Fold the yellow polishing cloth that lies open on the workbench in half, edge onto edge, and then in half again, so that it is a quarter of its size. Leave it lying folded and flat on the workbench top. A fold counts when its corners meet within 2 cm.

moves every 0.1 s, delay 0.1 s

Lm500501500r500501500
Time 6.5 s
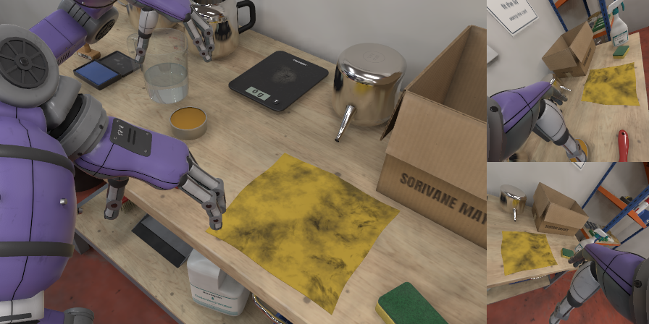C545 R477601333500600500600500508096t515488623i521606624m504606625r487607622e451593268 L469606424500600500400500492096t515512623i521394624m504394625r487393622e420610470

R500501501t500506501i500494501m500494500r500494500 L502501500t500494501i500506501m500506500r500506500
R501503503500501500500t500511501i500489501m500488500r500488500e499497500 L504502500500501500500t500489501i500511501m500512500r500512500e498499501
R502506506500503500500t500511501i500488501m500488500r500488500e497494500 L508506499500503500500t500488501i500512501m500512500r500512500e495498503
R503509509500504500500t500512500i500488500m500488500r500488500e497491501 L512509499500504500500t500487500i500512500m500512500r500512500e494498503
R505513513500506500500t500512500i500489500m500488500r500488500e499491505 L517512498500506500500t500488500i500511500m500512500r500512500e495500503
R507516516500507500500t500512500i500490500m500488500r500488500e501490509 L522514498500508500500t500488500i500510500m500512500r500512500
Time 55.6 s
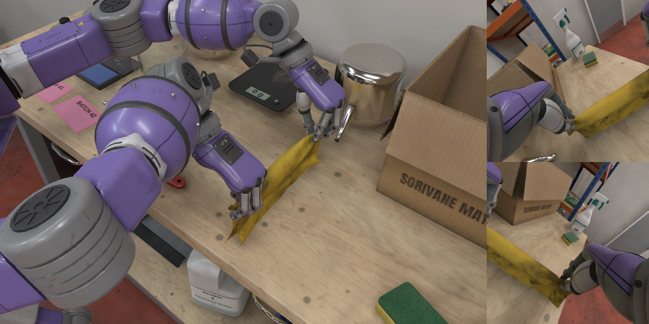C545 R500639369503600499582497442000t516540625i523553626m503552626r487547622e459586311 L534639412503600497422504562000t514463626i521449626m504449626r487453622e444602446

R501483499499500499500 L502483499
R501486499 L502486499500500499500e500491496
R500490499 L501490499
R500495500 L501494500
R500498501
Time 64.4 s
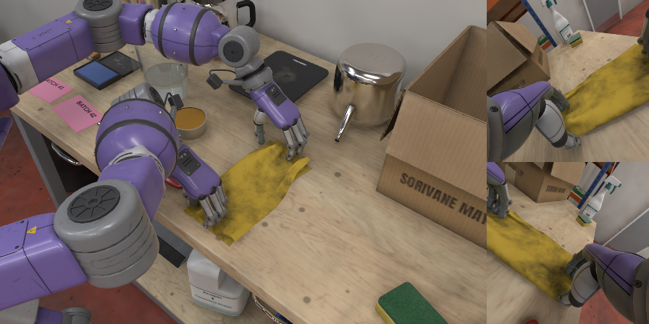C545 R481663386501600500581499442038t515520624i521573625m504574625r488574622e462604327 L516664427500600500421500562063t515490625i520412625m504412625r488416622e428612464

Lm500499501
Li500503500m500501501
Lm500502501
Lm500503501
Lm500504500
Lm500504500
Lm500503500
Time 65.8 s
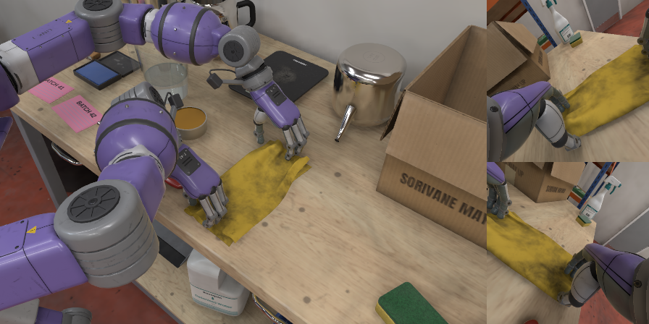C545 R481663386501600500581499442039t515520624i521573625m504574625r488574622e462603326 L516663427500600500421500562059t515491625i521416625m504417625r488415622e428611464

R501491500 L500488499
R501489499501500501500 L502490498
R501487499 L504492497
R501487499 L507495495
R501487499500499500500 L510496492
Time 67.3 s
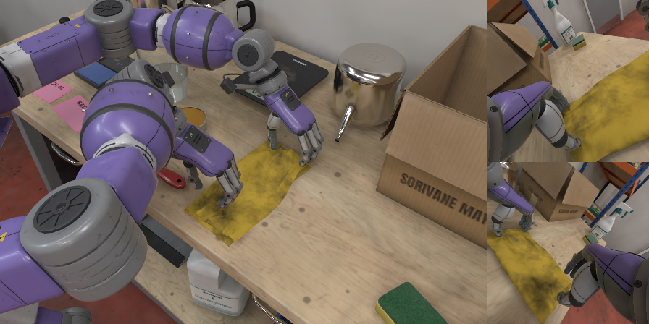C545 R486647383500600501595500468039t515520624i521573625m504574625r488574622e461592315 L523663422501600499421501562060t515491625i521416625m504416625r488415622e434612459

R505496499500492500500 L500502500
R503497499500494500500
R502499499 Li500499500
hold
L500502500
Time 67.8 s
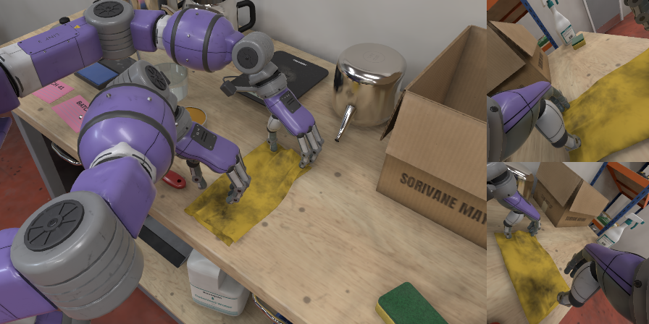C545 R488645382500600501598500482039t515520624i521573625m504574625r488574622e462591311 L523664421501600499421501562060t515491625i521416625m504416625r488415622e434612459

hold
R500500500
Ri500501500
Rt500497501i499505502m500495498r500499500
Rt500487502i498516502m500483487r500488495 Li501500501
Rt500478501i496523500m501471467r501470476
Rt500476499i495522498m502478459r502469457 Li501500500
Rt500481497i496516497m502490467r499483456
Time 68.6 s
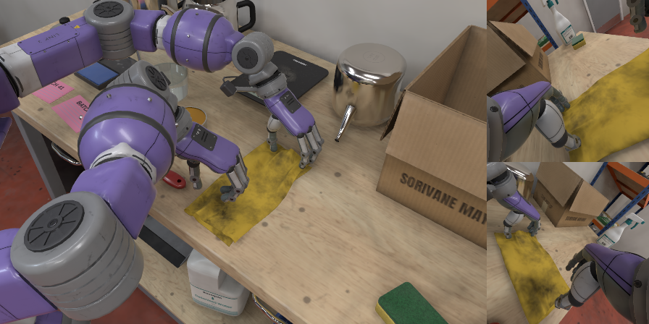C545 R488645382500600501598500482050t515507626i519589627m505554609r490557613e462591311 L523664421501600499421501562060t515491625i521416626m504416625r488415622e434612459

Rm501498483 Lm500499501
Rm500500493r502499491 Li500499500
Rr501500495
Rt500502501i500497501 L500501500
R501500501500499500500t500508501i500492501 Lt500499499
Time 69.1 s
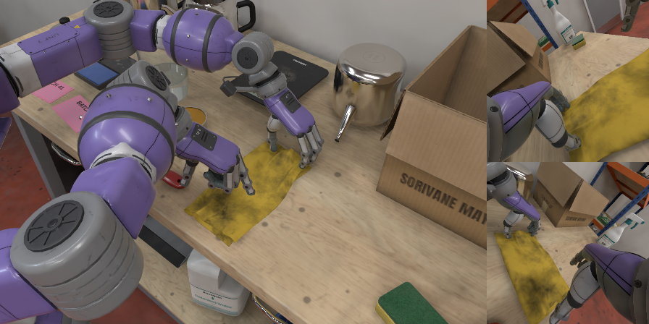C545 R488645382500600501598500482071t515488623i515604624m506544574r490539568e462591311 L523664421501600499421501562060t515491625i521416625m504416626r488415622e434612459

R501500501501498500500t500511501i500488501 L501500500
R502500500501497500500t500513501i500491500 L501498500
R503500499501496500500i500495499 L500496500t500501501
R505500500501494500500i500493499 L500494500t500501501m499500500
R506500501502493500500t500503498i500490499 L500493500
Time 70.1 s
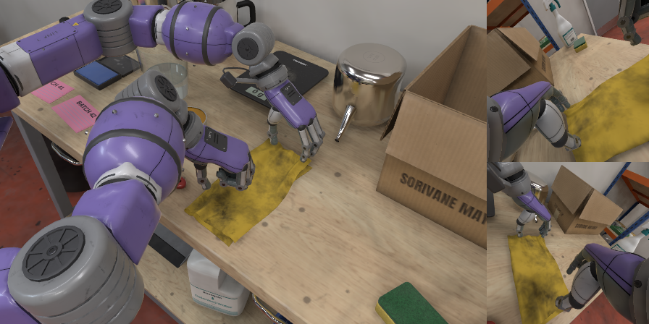C545 R493645383499600506600501504029t515516624i515575625m506544574r490540566e462594303 L523658422500600499421501561060t515491625i521415626m504416625r488415622e434609458

R511500501504487500500i500499500 L499490499500498500500
R511500501504487500500t500499500 L498491499500497500500
R510501502503487500500t500508499i500494499m500500499r500500499 L497493499500495500500
R509502503503488500500t500502500i500499500m500500501r501500500 L494493500499492501500
R509502504503489501500t500504500i500498500m501500500 L491493501497490501500
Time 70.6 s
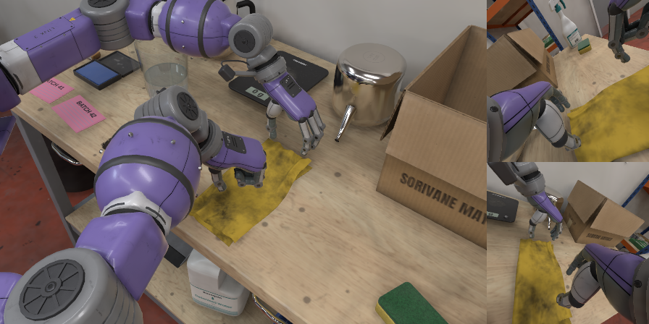C545 R498645385497599511596500527022t515521624i515571625m506544573r490540565e463598297 L522653421500600500417501556060t515491625i521415626m504416625r488415622e432606460

R508502503503489501500t500499500i499502500m500500501r500500501 L489493500497488501500
R508501503503490501500i499501500 L487495500497486501500
R507502503502491500500t500499500 L485494499496485502500
R507501504502491500500 L484495499495483502500
R506502505502491500500 L484495498496483502500
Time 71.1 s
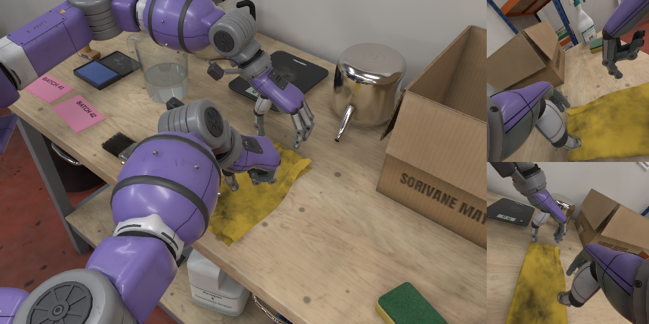C545 R502646386494599514590500544023t515520624i515573625m506544574r490540566e463602295 L515650421499600493406501534060t515491625i521415626m504416625r488415622e425603465

R507502505503492501500 L484496498496482501500e487491508
R506502505503493501500 L485496498496482501500
R505502504502493500500 L486497497496482501500
R505504504501492500500 L487501496497483501500
R506502504502492501500 L490499495498484500500
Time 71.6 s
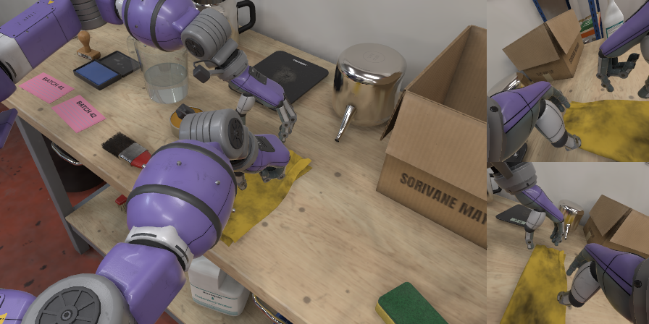C545 R505647389491598517583499555023t515520624i515573625m506544574r490540566e464604296 L508649420500599487400501506060t515491625i521415626m504416625r488415622e420601468

R505503505502493501500 L490500495498483500500
R505503505502494500500 L490501494498483500500
R505504504501494500500 L489501494497483500500e500495499
R505504504501494501500 L489502494497482500500
R505504504501494501500 L489503493498481499500
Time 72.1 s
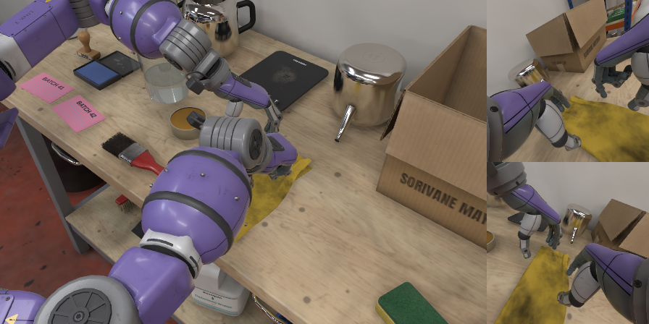C545 R508649391487598518575498566023t515520624i515573625m506544574r490540566e465608299 L502648417506598483404501473060t515491625i521415626m504416625r488415622e419599469

R505504504502494501500 L489504493498481499500
R505503504502495501500 L489503493498482499500
R505504503501496501500 L490504493498483499500
R504504503500497500500 L491505493498484499500e509496492
R503503503500497500500 L493504494499486499500
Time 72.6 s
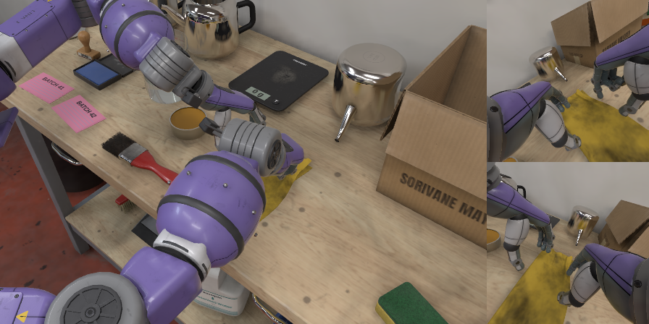C545 R510651393483597519569498573023t515520624i515573625m506544574r490540566e465611302 L497650413514597482417502444060t515491625i521415626m504416625r488415622e423598466

R502502503 L494503495499488499500
R502501503501498500500 L495502495499489499500
R501503502 L495503495499491499500
R501502501500499501500 L497502496500493499500
R501501501 L498501497500495500500
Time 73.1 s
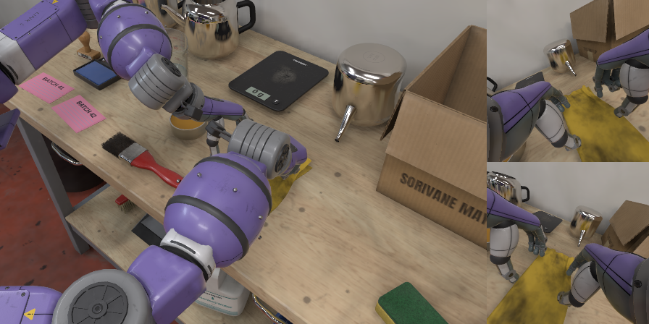C545 R511652394483597519566497575023t515520624i515573625m506544574r490540566e465613304 L495652410520597484430502428060t515491625i521415626m504416625r488415622e427597463

L499501498
R500501500 L499501499
hold
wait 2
Li499499500
Lt500505501i498494501m500510497r500506499
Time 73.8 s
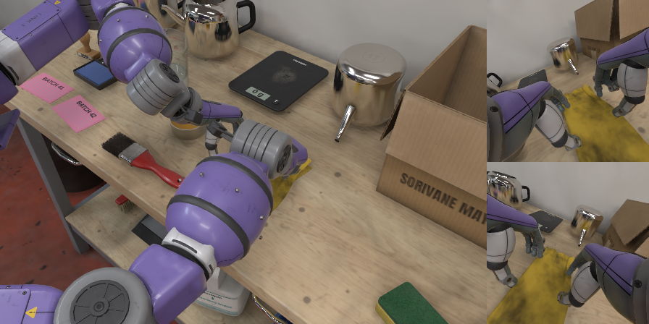C545 R511652395482597518566498575023t515520624i515573625m506544574r490540566e465613304 L494652410520597484433502426060t515491625i521415626m504416625r488415622e427597462

L500500500500499500500t500513500i496487500m501529481r500527489
Lt500518499i495486499m502535463r502543465
L500500500500500500500t500515498i496487498m502526461r502534451
Li498492498m501511474r502514460
Lt500503499r500500483
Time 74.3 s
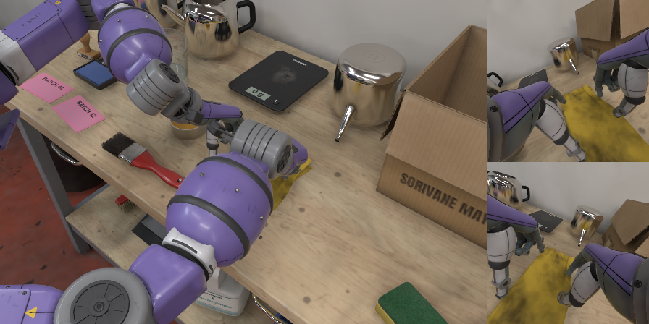C545 R511652395482597518566498575023t515520624i515573625m506544574r490540566e465613304 L494652410520597484433502426070t515511623i515396624m506456581r490460572e427597462

Lm500501494r500500494
Lm500500496
Lt500493501i500502501
R500501500 L500501500t500488502i500508502
R500502501 L500502500t500485501i500511502
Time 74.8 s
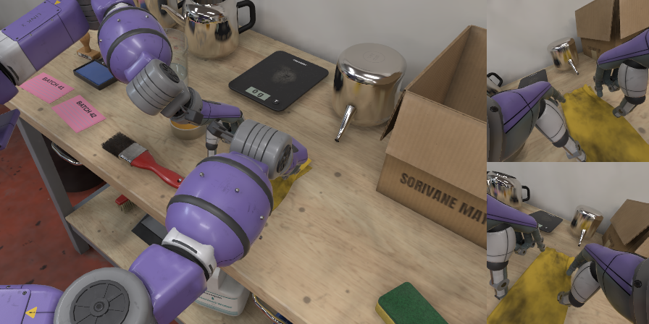C545 R511652395482597518566498575023t515520624i515573625m506544574r490540566e465613304 L494652410520597484433502426063t515505624i515398625m506457575r490460566e427597462

R500505501 L500505500t500488500i500511500
R500507501 L500508500t500490500
R500509500 L501510500t500489500i500503498
R499510500 L501510500t500487500i500506499
R499511500 L501510500i500511500
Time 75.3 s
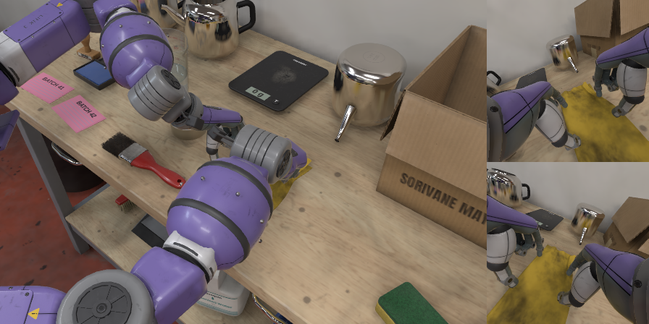C545 R511656395482597518566498575023t515520624i515573625m506544574r490540566e465615304 L494656410520597484433502426036t515486625i515412625m506457575r490460566e428599462

R500510500 L500511500t500498500i500512500e502502499
R500509500 L500510501t500499500i500506500
R500508500 L500508501t500499500i500505500
R500507500 L500507500m500500499
R500504500 L500504500t501492499i501510499m500500497r500499498
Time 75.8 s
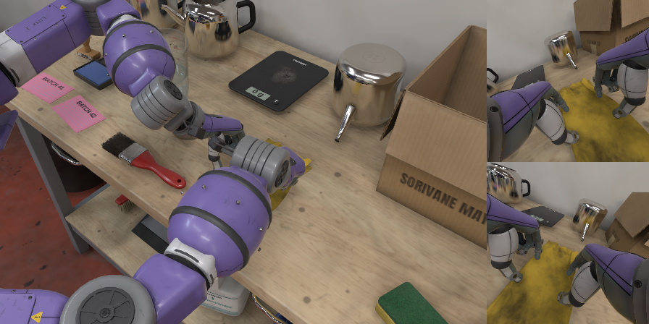C545 R511660395482597518566498575023t515520624i515573625m506544574r490540566e465617304 L494661410520597484433502426026t515481625i515424625m506457575r490460566e429601462

Lt500499500i500501500m501500500r500499500
Li499499500m500500501
hold
hold
L500501500
R501501500
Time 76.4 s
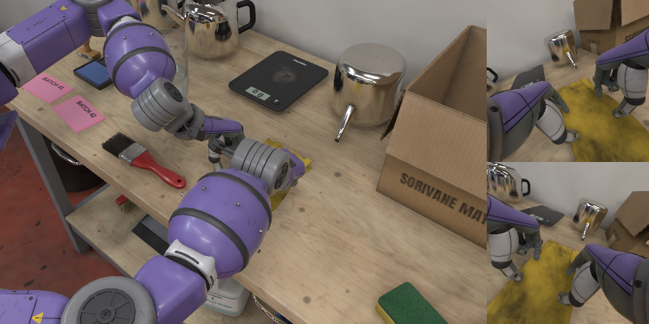C545 R511661395482597518566498575023t515520624i515573625m506544574r490540566e465618304 L494661410520597484433502426023t515480625i515426625m506457574r490459566e429601462

R501503500 L500503499
R500505500 L500504499
R500506500 L500505500
R500505501 L500505500
R500504501
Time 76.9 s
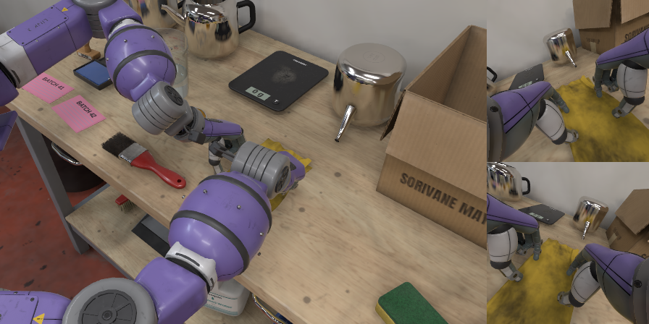C545 R511663395482597518566498575023t515520624i515573625m506544574r490540566e465619304 L494663410520597484433502426023t515480625i515426625m506457574r490459566e429602462

R500502501499500500500 L500502500
R500501500
hold
L500501501
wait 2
R500501500 Lt499501499
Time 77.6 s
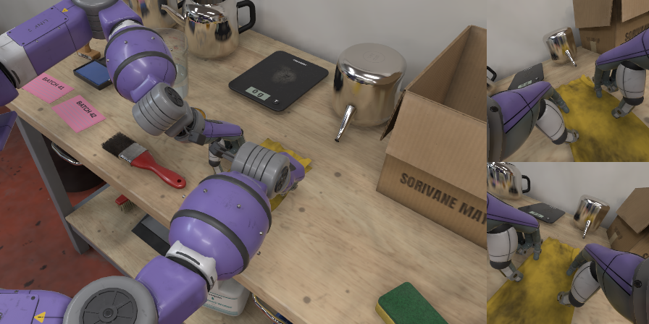C545 R511664395482597517566499575023t515520624i515573625m506544574r490540566e465619305 L494664410520597484433502426024t516480624i515426625m506457574r490459566e429602462

R500502500 L500502500
hold
L500501500
Li500501500
Lt499496500i500505499m500500499r500500499
Rt500503500i500498500 Lt500492500i501509499m500500497r500500497
Rt500505500i500496500 Lt500490499i501509498
Lt500491499i501508499m500500497r500500497
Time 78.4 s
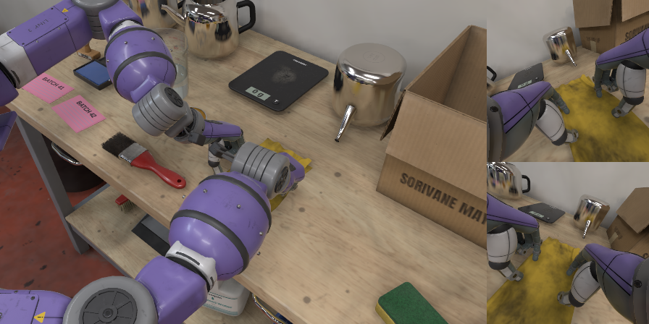C545 R511664395482597517566499575021t515521624i515572625m506544574r490540566e465619305 L494664410520597484433502426016t516476624i516432624m506457572r490459564e429603462

Rt500504500i500496500 Lt500493499i501506499m500500497r500500497
Rt499504500i500496500 Lt500494499i500505499m500500497
Ri500496500 Lt500495499i500505499m500500497r500500497
Rt499504500i500496500 Lt500496499m500500497
Rt500504500i500496500 Lt500497500i500503500m500500497r500499497
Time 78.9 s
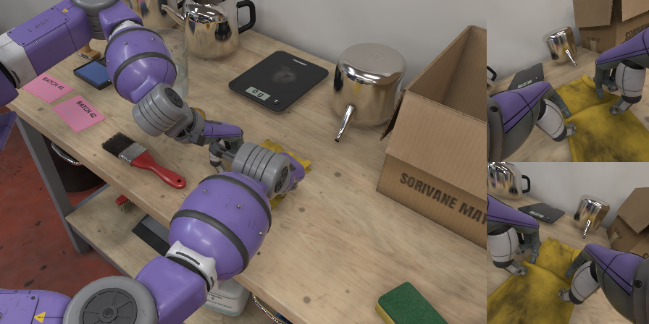C545 R511664395482597517566499575014t515527624i515567625m506543574r490540566e465619305 L494664410520597484433502426002t516466622i517441623m506457567r490459560e429603462

Rt500504500i500495500 Lt500497500i500503500m500500497r500499497
Rt499504500i500495500 Lt500497500i500503500m500499498
Rt499504500i500495500 Lt499497499i500504499r500499498
Rt499504500i500495500 Lt500496499m500499499
Rt500505500i501495500 Li501504499m500499499r500499499
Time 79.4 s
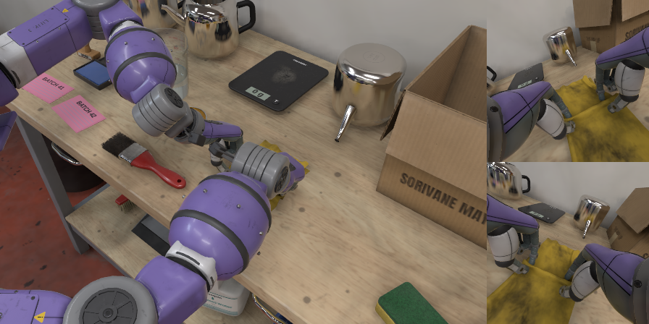C545 R511664395482597517566499575005t515532625i515561626m506544574r490540566e465619305 L494664410520597484433502426000t516463622i516443623m506456563r490458556e429603462

Rt500505500i501494500
Rt500505500i501494500 Li501505499
Rt499505500i500494500 Lt500496499
Rt499506500i500493499
Rt499507500i501492498 Li500504499
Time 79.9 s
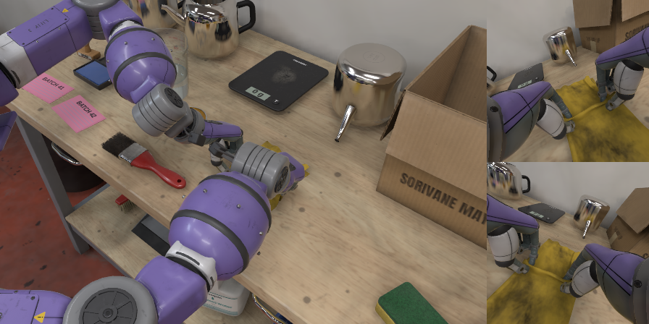C545 R511664395482597518566499575000t515537625i516554626m506544574r490540566e465619305 L494664410520597484433502426000t516462622i517445623m506455563r490457555e429603462

Rt500506499i501495499
Rt501510497i502490497m500500499r500500499 Lt500496500i501505499
Rt501514495i503485495m500500497r500500497 Lt500496499
Rt501516494 Lt500496499i501506498
Ri501485494m500500497r500500497 Lt500495499
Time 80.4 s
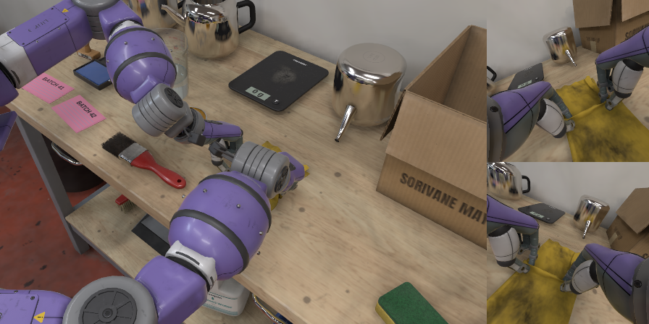C545 R511664395482597517566499575000t516538626i518552626m506544572r490540564e465619305 L494664410520597484433502426000t516461622i517445624m506455562r490457555e429603462

Rm500500497r500500497
Rm500500497
Rm500500497r500500497 Li501507498
Ri503485495m500500497 L501500500t500496499i501506498m500500501r500500501
Rt501515495m500500497r500501497 L501498501t499502500i500501499m500500503r500501504
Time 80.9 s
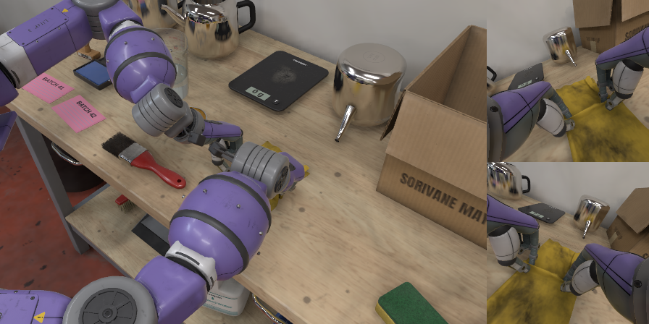C545 R511664395482597517566499575000t515538625i516553626m506544567r490540559e465619305 L494664410520597484433502426000t516460623i517444624m506455563r490457556e429603462

Rm500500497 L501497501t499509501i499493500m500503506r500503507
Rm501500497r500501498 L501498502499500501500t499512501i499490501m500501509r500501506
Rm501501498r500501498 L501499501498500502500t499510501i498490501r500501506
Rm500501498 Li499495501m500499504
Rr500501499 Lm500500502r500501503
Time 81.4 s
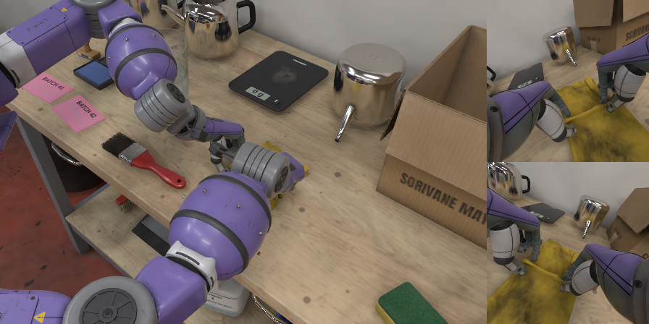C545 R511664395482597517566499575000t516537626i518552626m507545563r490542556e465619305 L495663410518597483433499426012t515472624i515434625m506456572r490460565e429602462

Lm500500502
Rr500501500
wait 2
L500501500499500500500i500501500
L500501499498500501500t501495499i501506498m500500499r500500499
L499502499t500498500i500502500m499500500r501500500
L500502500499500501500t500498500i500502500
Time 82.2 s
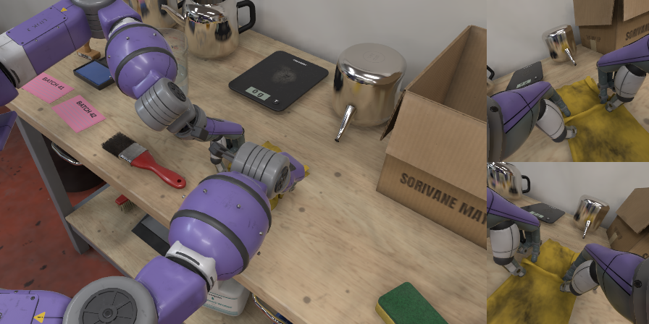C545 R511664395482597517566499575000t516537626i518552626m506545562r490543556e465619305 L494663410518597481433498426009t515471624i516437625m506457574r490460566e428603463

L500502500499500501500t500496499i500505499m500500498r500499498
Lt501492498i501509497m501500497r500500497
L500501500t501495499i501506499m501500497
Lt500499500i500501500m500500497r500500497
Lt499502501i499498501m500500497r500500497
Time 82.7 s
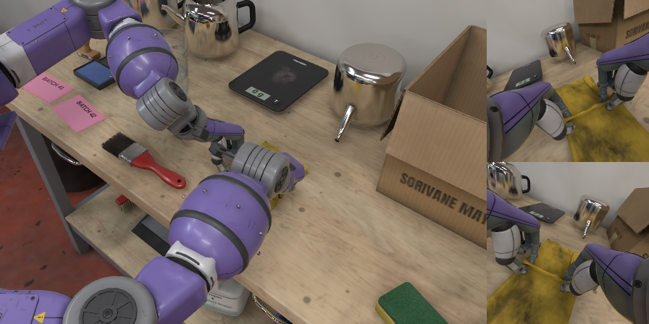C545 R511664395482597518566499575000t516538626i518552626m506545562r490543556e465619305 L494664410517597480433496426000t516465622i516443624m507457571r490460563e428603463

Lr500499498
hold
Lt501495499i501504499
Lt501492498i501507498m500499498r500499498
L500500501m500500497r500500497
Lm500500497r500499497
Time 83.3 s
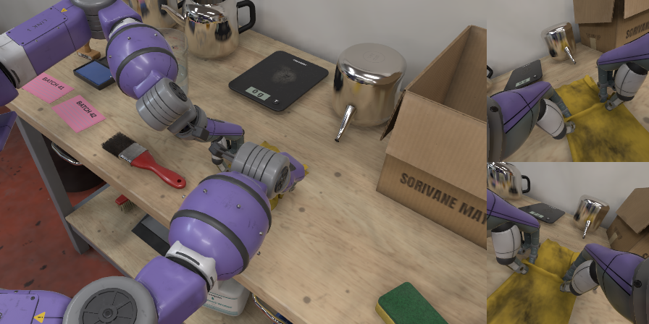C545 R511664395482597518566499575000t516538626i518552626m506545562r490543556e465619305 L494664410517597480433496426000t516462622i517446623m507456567r490458559e428603463

Lt500496499i501504499m500500497
Lr499499498
L500501499t500495499m500499498r499499499
Li500505499
hold
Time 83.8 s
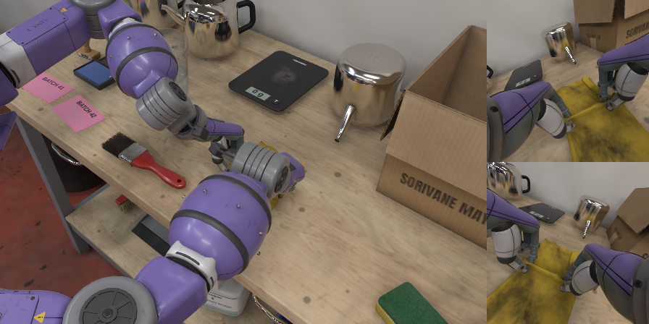C545 R511664395482597517566499575000t516538626i518552626m506545562r490543556e465619305 L494664410517597480433496426000t516462623i517446624m507455563r489457556e428603463

Lt500494498i501506498
Lt500493498i501506498
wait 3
Li501507498
hold
hold
Lt500492498
hold
R500501500 L501499500i501507497
R500498500 L501497500501500500500i501508497
R501494500 L501493500502500499500t500492497
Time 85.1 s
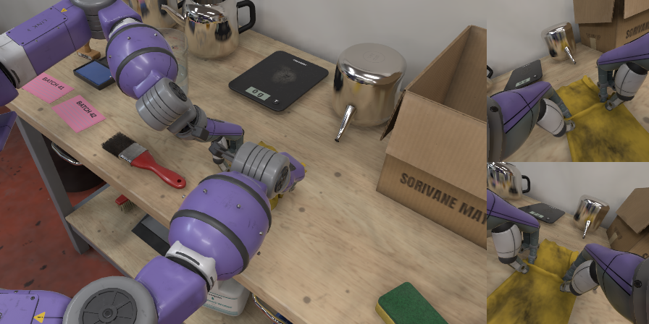C545 R511664395482597517566499575000t516538626i518552626m506545562r490543556e465619305 L494664410517597480433496426000t516462624i516446624m507455563r489457556e428603463

R501490500501500500500 L500489500502500498500e499492499
R501487500 L499486500502500498500
R500487499 L499486500502500498500
R501485500501500499500 L500486500502500498500
R500489500 L499489500502500499500
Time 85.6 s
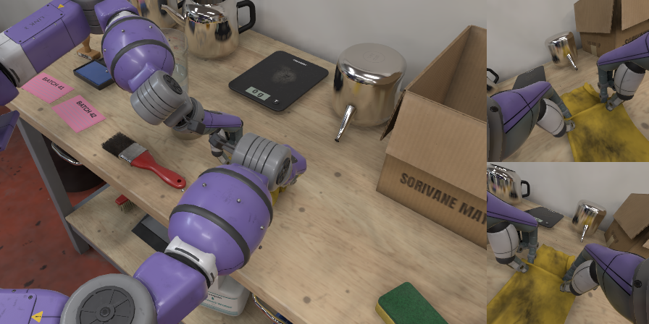C545 R512657395482597519566498575000t516538626i518552626m506545562r490543556e465616304 L494657410520597484433502426000t516462623i516446624m507455563r489457556e428599462

R499492500 L500492500502500499500
R499495500 L500495500
R500497500
hold
hold
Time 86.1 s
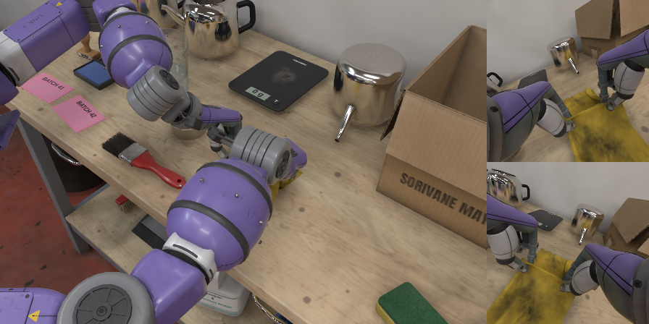C545 R511655395483597519566497575000t516538626i518552626m506545562r490543556e465615304 L494655410521597486433504426000t516462623i516446624m507455563r489457556e428598462

hold
R500498500 L500498500
R500497500 L501496501
R500493501 L501492501
R500490501501500499500 L500490500501500499500
R501487501 L501487501
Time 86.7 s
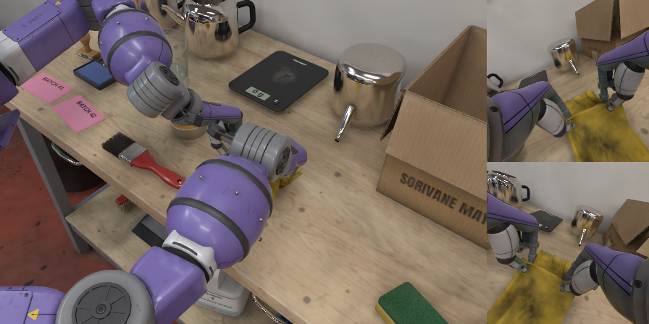C545 R511652395483597519566497575000t516538626i518552626m506545562r490543556e465614304 L494652410521597486433504426000t516462623i516446624m507455563r489457556e427597462

R502485501501500499500 L501484502501500499500
R503482503502500499500 L502481503501500499500e497489499
R503480503502500498500 L503480503502500498500
R504480503502500498500 L504481504502500498500
R504481504502500498500 L504482505503500498500
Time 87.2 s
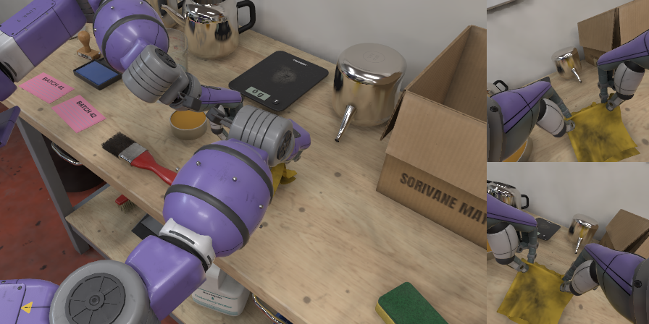C545 R513643397486596522566493575000t516538626i518552626m506545562r490543556e465610305 L496642412524596489433508426000t516462623i516446624m507455563r489457556e426593462

R504481506502500498500 L504482507503500498500
R505481508503500497500 L506482507503500498500
R506484508503500497500 L506484508503500498500
R507486508503500498500 L507486507503500497500
R506489507503500498500 L506488507502500497500
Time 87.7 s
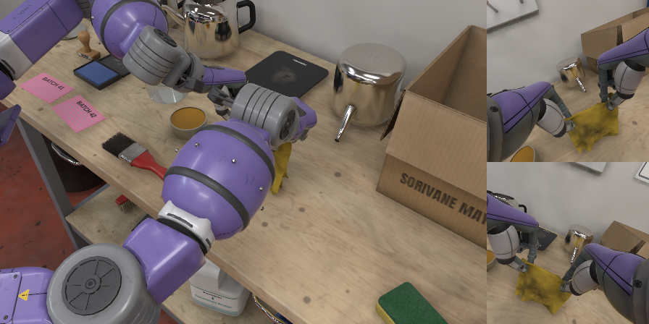C545 R516634400489596527565486575000t516538626i518552626m506545562r490543556e465607309 L499634416528596494434515427000t516462623i516446624m507455563r489457556e425591462

R505492505502500498500 L504491505502500498500
R504494503 L503494504
R503496503501500499500 L503497502501500499500
R501498502
L500500500
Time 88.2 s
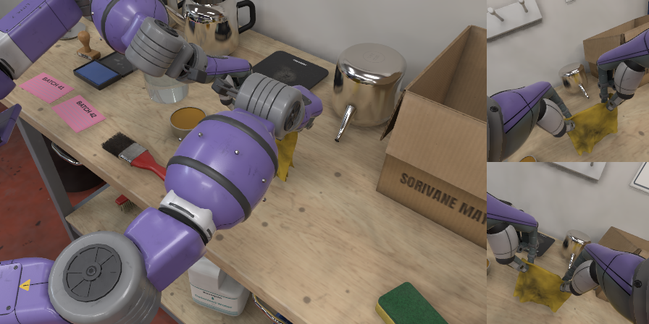C545 R518631402491595529565483574000t516538626i518552626m506545562r490543556e465606311 L501631418530595496434518427000t516462623i516446624m507455563r489457556e424590462

hold
hold
hold
hold
hold
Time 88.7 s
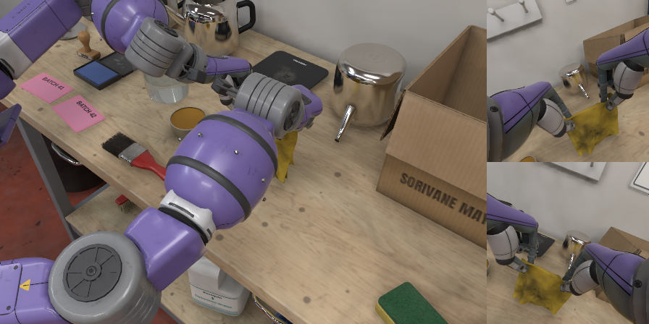C545 R518631402492595529565483574000t516538626i518552626m506545562r490543556e465606311 L500631417530595496434518427000t516462623i516446624m507455563r489457556e424590462

hold
hold
hold
hold
hold
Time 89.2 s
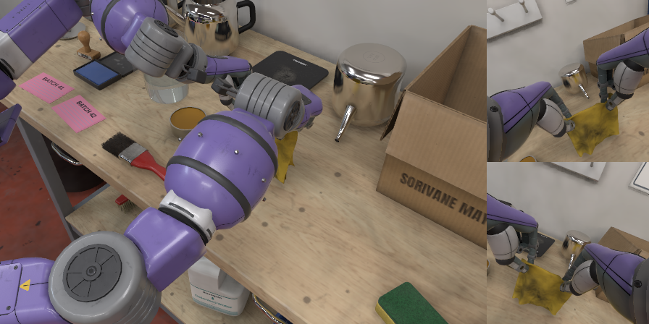C545 R518631402492595529565483574000t516538626i518552626m506545562r490543556e465606311 L500631417530595496434518427000t516462623i516446624m507455563r489457556e424590462

hold
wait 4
R500500499 L499501500
R499501498 L498501498501500500500e500496498
R497503496501500499500 L497502496
R495504494 L496503494501500499500
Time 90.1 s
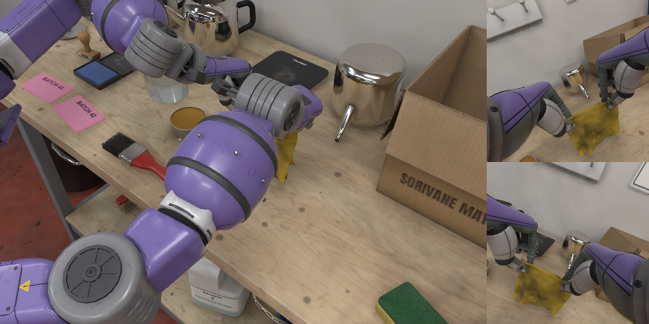C545 R517631402492595529565483574000t516538626i518552626m506545562r490543556e465606309 L500632417530595496434518427000t516462623i516446624m507455563r489457556e424589462

R494505492502500499500 L494505493501500498500
R493507492502500499500 L493507492502500498500
R492509491503500498500e499504479 L492508491503500498500
R490510489503500498500 L490509489503500498500
R489510488503500498500 L489511487503500498500
